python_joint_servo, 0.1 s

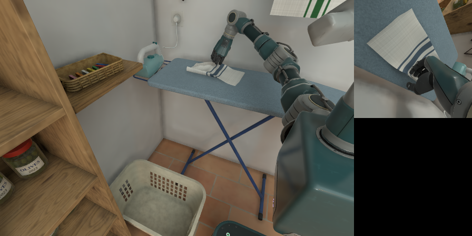R joints 99 79 -71 46 85 -100 -126, 422 -708 929, 26 -52 -81, 12 85 -51, 25, tips 15 27 125, 21 67 126, 4 67 125, -13 67 122, -27 70 110. Torso joints 521. Camera 221 311 1320, 33 -70 -63, -91 -42 0
arm.servo_j([1.730, 1.382, -1.243, 0.803, 1.492, -1.752, -2.193])
arm.gripper.move(0.025)
arm.move_thumb(0.015, 0.027, 0.125)
arm.move_index(0.021, 0.067, 0.126)
arm.move_middle(0.004, 0.067, 0.125)
arm.move_ring(-0.013, 0.067, 0.122)
arm.move_little(-0.027, 0.070, 0.110)
torso.move(0.521)

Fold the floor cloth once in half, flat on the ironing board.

arm.servo_j([1.755, 1.359, -1.217, 0.776, 1.477, -1.754, -2.050])
arm.gripper.move(0.026)
arm.move_thumb(0.015, 0.026, 0.125)
arm.move_middle(0.004, 0.068, 0.125)
arm.move_ring(-0.013, 0.068, 0.122)
